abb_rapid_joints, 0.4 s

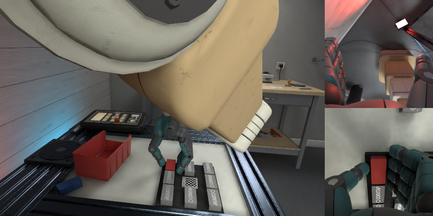R joints 16 58 65 -127 92 -62, 433 -664 887, -4 -3 -100, -71 -71 5, 40, tips 0 -34 181, 43 31 184, 14 31 184, -14 31 184, -43 31 184. L joints 50 14 59 16 -107 98, 652 241 946, 0 0 -100, 0 -100 0, 156, tips 0 97 180, 43 -93 183, 14 -93 183, -14 -93 183, -43 -93 183. Torso joints 598. Camera -61 -206 1292, 74 -61 -30, -63 -78 4
T_ROB_R: MoveAbsJ [15.8,57.7,64.8,-127.0,92.0,-61.5], vmax, fine, tool0;
T_ROB_R: g_MoveTo 39.9;
T_ROB_R: Set_thumb [0.0,-34.4,180.6];
T_ROB_R: Set_index [42.7,31.3,183.5];
T_ROB_R: Set_middle [14.2,31.3,183.5];
T_ROB_R: Set_ring [-14.2,31.3,183.5];
T_ROB_R: Set_little [-42.7,31.3,183.5];
T_ROB_L: MoveAbsJ [49.9,13.5,59.3,15.5,-107.3,97.8], vmax, fine, tool0;
T_ROB_L: g_MoveTo 156.4;
T_ROB_L: Set_thumb [0.0,96.6,180.2];
T_ROB_L: Set_index [42.7,-93.4,183.4];
T_ROB_L: Set_middle [14.2,-93.4,183.4];
T_ROB_L: Set_ring [-14.2,-93.4,183.4];
T_ROB_L: Set_little [-42.7,-93.4,183.4];
Set_torso [598.1];

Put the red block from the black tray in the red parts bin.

T_ROB_R: g_MoveTo 15.8;
T_ROB_R: Set_thumb [0.0,-23.4,177.7];
T_ROB_R: Set_index [42.7,24.6,182.6];
T_ROB_R: Set_middle [14.2,24.6,182.7];
T_ROB_R: Set_ring [-14.2,24.6,182.6];
T_ROB_R: Set_little [-42.7,24.6,182.6];
